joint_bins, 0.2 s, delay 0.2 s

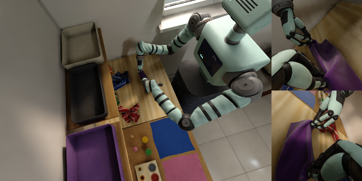R joints 20 14 6 107 88 -122 -6, 444 -207 83, 1 0 -100, 45 89 0, 0, tips 11 32 104, 17 35 103, 4 38 105. L joints 64 26 -67 90 83 -60 9, 441 -71 83, 0 0 -100, -20 98 0, 0, tips 12 -32 106, 18 -40 105, 4 -39 105. Torso joints 273. Base. Camera 568 332 955, -4 -40 -92, -96 25 -7

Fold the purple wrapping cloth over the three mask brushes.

122 132 126 140 133 126 137 0 128 128 128 128 128 128 128 128 128 127 131 127 140 122 125 140 0 128 128 128 128 128 128 128 128 128 128 128 128 128
